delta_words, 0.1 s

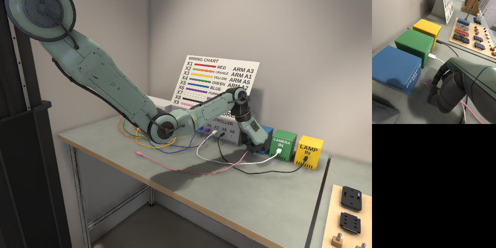R 304 450 906, -2 92 39, 77 26 -59, 0, tips 23 42 129, 26 66 131, 8 54 76, -14 51 67. Base. Camera 493, 2 36 93, 100 -4 0

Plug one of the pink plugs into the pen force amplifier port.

R right 8 away 11 tipaway 0t501508496i501492496m500500500r500500500 B500500500
